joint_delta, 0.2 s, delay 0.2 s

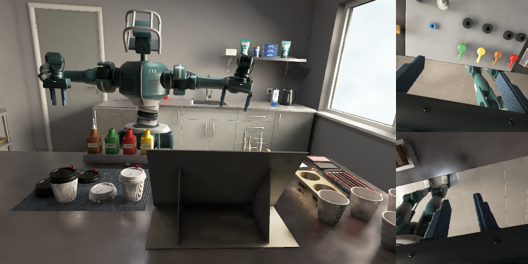R joints 115 95 -94 132 -78 107 38, 279 -379 262, 0 0 -100, 1 -100 0, 36. L joints 65 83 -41 94 98 -111 14, 383 477 293, 3 -17 -99, 2 -99 17, 110. Torso joints 509. Base. Camera 1460 233 467, -96 7 -27, 6 100 5

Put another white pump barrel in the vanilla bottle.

R498501498501498498499500 L666468299406447519422500 T502 B500500500
